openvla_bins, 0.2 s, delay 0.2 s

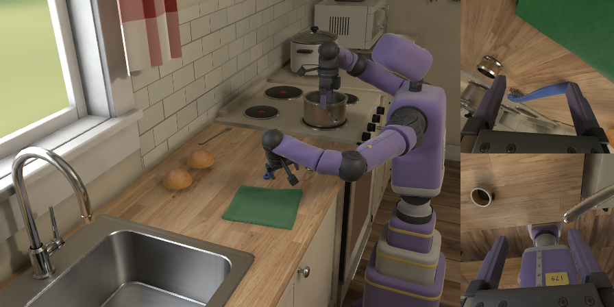R 328 -174 1599, 5 89 44, 44 -42 79, 68. L 169 54 1456, 28 51 81, -93 36 9, 68. Camera 759, -5 -90 -44

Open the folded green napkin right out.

128 127 128 128 128 128 255 117 118 143 126 148 165 255
